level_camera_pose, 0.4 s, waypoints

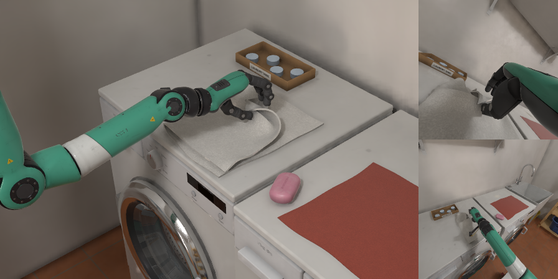R 78 902 1337, 56 77 30, 68 -64 36, 34, tips 22 31 153, 30 85 154, 6 84 154. Camera 962, -2 60 80, 100 4 0
R520726584556577530568436536034t500500500i500500500m500500500

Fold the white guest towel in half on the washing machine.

R518726583556577530568436536012t500513500i500488500m500492500
